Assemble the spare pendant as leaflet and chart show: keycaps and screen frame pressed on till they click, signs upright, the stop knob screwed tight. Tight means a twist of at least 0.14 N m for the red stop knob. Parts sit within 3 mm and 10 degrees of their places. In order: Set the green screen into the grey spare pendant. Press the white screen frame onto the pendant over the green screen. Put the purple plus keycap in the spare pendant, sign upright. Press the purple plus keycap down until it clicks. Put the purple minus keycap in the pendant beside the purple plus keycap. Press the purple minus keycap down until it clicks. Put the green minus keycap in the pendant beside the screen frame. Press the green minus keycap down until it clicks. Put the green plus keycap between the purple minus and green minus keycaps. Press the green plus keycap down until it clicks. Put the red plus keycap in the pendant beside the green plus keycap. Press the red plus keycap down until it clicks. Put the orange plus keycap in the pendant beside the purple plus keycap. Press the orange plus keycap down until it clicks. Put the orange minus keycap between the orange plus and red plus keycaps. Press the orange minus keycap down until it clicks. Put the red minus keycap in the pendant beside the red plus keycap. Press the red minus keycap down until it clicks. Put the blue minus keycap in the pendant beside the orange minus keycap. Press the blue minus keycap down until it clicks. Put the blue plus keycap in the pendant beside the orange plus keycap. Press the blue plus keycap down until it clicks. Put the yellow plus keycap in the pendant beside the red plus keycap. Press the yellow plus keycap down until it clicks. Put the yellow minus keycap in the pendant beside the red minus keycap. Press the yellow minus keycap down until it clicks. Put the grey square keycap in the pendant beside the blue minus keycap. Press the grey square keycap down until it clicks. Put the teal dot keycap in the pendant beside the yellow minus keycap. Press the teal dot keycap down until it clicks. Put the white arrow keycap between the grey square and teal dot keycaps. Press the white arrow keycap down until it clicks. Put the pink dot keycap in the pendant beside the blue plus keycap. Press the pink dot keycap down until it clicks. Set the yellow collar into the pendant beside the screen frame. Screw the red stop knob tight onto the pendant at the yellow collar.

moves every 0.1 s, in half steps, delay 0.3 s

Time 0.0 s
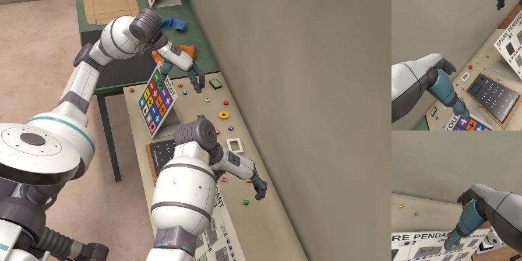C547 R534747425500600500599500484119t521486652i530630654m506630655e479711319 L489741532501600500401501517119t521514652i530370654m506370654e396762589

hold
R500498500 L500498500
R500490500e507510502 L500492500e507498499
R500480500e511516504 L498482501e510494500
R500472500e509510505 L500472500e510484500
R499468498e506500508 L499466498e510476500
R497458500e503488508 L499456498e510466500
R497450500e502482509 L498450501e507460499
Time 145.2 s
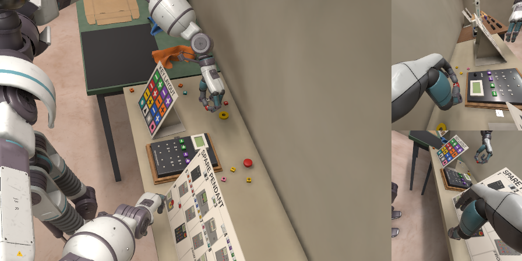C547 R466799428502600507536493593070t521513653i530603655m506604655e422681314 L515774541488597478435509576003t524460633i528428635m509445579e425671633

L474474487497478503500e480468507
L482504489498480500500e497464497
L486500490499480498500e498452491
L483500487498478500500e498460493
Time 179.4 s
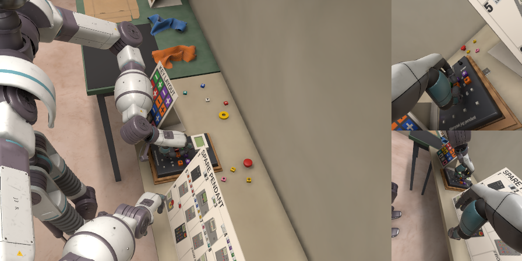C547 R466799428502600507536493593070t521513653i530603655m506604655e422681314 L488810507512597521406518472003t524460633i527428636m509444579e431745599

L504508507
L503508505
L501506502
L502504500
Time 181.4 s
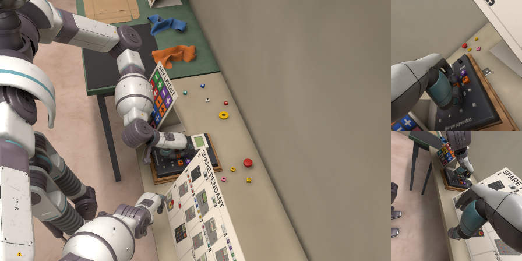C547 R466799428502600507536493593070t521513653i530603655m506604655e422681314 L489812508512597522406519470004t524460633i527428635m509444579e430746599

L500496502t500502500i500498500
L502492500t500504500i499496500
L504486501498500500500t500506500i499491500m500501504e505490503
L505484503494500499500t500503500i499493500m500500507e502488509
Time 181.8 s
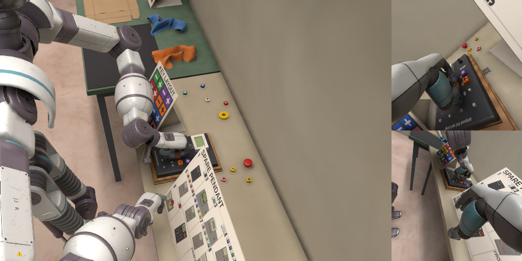C547 R466799428502600507536493593070t521513653i530603655m506604655e422681314 L489812508512597522406518470005t524461633i527427635m509444579e430746599

L513488507489500495500t500500501m500500507e490488522
L518496511483500494500t500498500m500500507e478492530
L522500512479500493500m499501506e473492532
L517502513481500493500i500501500m499501506e474494529
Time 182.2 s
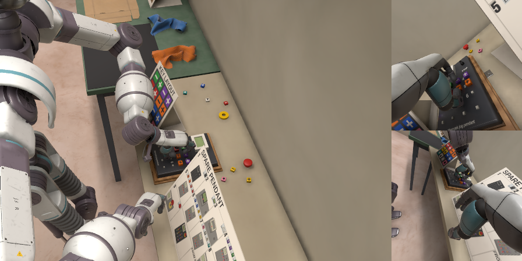C547 R466799428502600507536493593070t521513653i530603655m506604655e422681314 L490809509513597518407519469013t524465633i526419635m509444585e430744601

L511508507489500495500e482498516
L503512503m500500502e490502506
L500516498e496506499
L498520500e497508497
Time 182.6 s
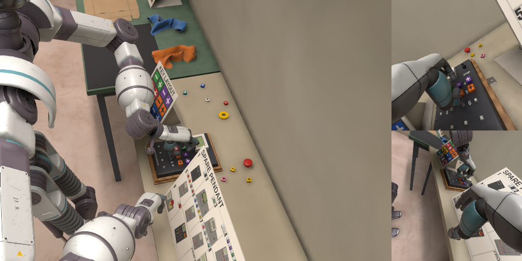C547 R466799428502600507536493593070t521513653i530603655m506604655e422681314 L494810510517598507408519467011t524464633i526420635m508446592e425743606

L500518500
Lt501502503
hold
Lt501503504
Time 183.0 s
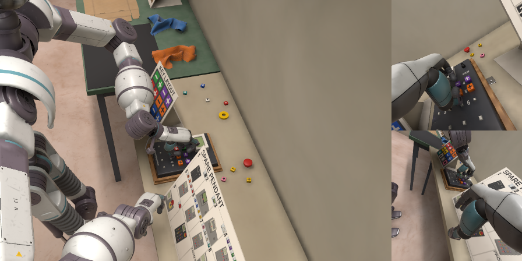C547 R465799428502600507536493593070t521513653i530603655m506604655e422681314 L494811510518598506408519467009t523462631i526420635m508445593e425743606

L501512502t501504505
L501500502
L501486502t502506505i500499500
L504478501t501507504
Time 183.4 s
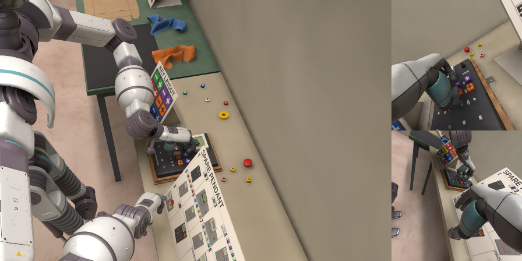C547 R465799428502600507536493593070t521513653i530603655m506604655e422681315 L494811510517598506407518467008t523461631i526420635m508445593e425743606

L503468505500504500500e508480510
L511452521502516507500t499499498e507448537
L524438543505532514500e500416564
L541440568506544516500e488394581
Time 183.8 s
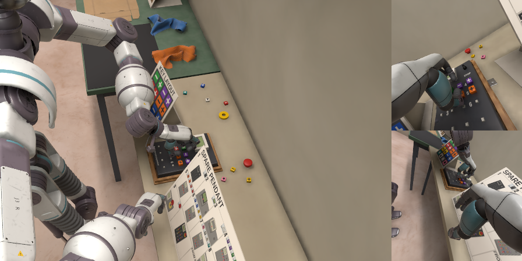C547 R466799428502600507536493593070t521513653i530603655m506604655e423681314 L494807510517598506407518468015t525468636i526419635m508445593e425741608

L549456584504548517500t500498499e474388586
L556468597502546515500e463394579
L559472600501544511500e462404569
L561482602502544507500e463414557
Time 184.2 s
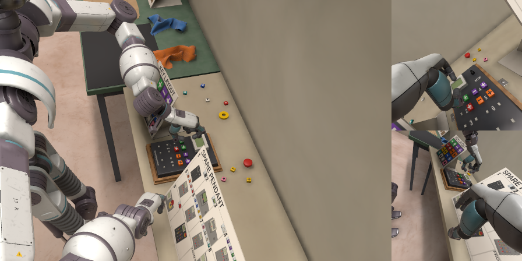C547 R466799428502600507536493593070t521513653i530603655m506604655e422681314 L499797520511599507401511490013t524466634i526419635m508445593e425728618

L563488602501542504500e468424546
L564492605500542502500e475428535
L562500604498540501500e485434525
L557508601498540500500e496438516
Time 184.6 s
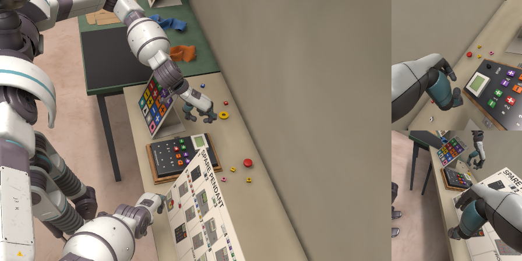C547 R466799428502600507536493593070t521513653i530603655m506604655e423681314 L511793540506599508403504522012t524465634i526419635m508445593e419709631

L552512596499538498500e509438506
L544516581499532496500e517446498
L532518562499526496500e522458495
L525518550499522496500
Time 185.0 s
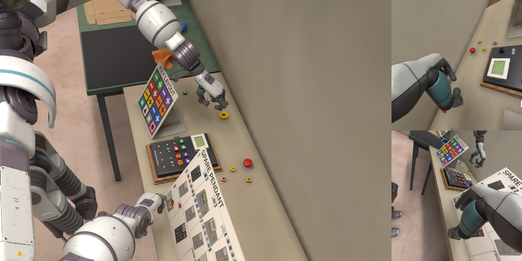C547 R466799428502600507536493593070t521513653i530603655m506604655e422681314 L524793563508599506415504552012t524465634i526419635m508445593e417692637

L523518547499520496500
L523518547499520496500e490540499
L519526546497522495500e475576500
L517536548497524495500
